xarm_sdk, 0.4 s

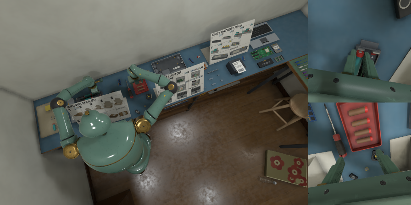R 465 -304 162, 0 0 -100, 0 -100 0, 73. L 578 53 31, -1 0 -100, -100 1 1, 17. Base. Camera -105 -274 1354, 29 -8 -95, -34 -94 -2
right.set_servo_cartesian([465.3, -303.9, 161.9, -180.0, 0.0, 0.0])
right.set_gripper_position(564)
left.set_servo_cartesian([577.7, 52.7, 31.0, 179.4, -0.1, -90.8])
left.set_gripper_position(133)
base.move(0.0, 0.0, 0.0)

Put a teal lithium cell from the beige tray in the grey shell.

right.set_servo_cartesian([464.9, -303.8, 161.5, -180.0, 0.0, -0.1])
left.set_servo_cartesian([577.4, 51.9, 25.5, 179.5, -0.1, -90.8])
left.set_gripper_position(80)
base.move(0.0, -0.1, 0.0)
